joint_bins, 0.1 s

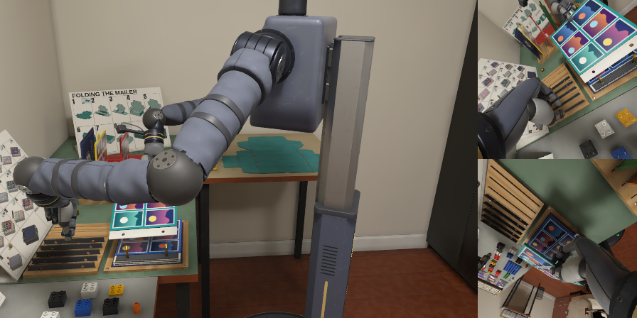R joints 49 15 -74 82 87 -65 117, 412 138 160, -44 88 -19, 9 -17 -98, 0, tips 15 38 125, 24 54 125, 7 53 125, -10 43 56, -22 42 51. L joints 12 60 -18 84 96 -67 -70, 463 405 126, 0 0 -100, -44 90 0, 1, tips 15 -35 125, 16 -59 126, 6 -44 74, -10 -40 66, -21 -40 59. Torso joints 809. Base. Camera -174 1056 631, 30 -89 -35, -94 -33 2

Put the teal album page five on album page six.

127 128 128 127 127 129 127 0 128 128 128 128 128 128 128 128 128 128 128 128 128 128 128 128 128 128 128 128 128 128 2 128 128 128 128 128 128 128 128 128 128 128 128 128 128 128 128 128 128 128
